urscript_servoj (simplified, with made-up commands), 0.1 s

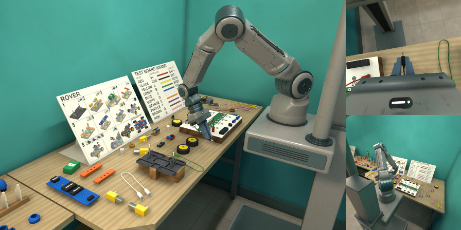R joints -51 49 -36 120 45 60 -14, 345 159 70, -51 4 -86, 9 100 -1, 10. Torso joints 536. Base. Camera -73 1168 609, 47 -80 -38, -85 -52 2
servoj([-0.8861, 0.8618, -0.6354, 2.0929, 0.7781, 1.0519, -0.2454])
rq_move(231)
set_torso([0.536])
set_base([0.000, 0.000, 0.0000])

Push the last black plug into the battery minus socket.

servoj([-0.9730, 0.7865, -0.6874, 2.1452, 0.7118, 0.9721, -0.3148])
rq_move(254)
set_base([0.000, 0.000, -0.0005])
